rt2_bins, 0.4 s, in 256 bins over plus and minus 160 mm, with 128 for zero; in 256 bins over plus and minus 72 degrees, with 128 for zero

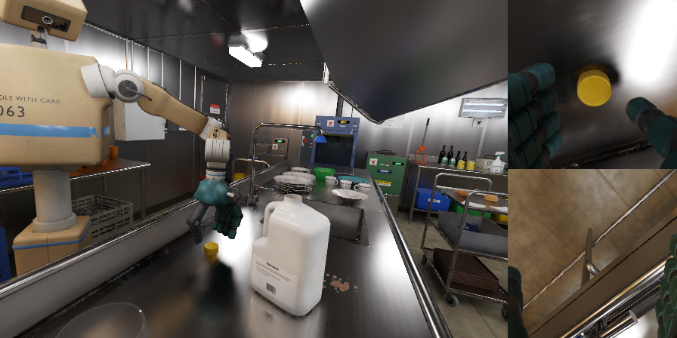R 661 -241 208, 0 0 -100, 0 100 0, 156, tips 0 -96 181, 43 93 184, 14 93 184, -14 93 184, -43 93 184. L 304 496 66, -1 -3 -100, 43 -90 3, 76, tips 0 52 180, 43 -50 184, 14 -50 184, -14 -50 184, -43 -50 184. Camera 1032 311 419, -90 40 -18, 39 92 6

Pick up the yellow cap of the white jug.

0 128 128 128 128 128 128 0 128 128 128 128 128 128 128 128 128 128 128 128 128 128 128 127 125 101 130 128 132 128 128 128 128 128 128 128 128 128 128 128 128 128 128 128 128
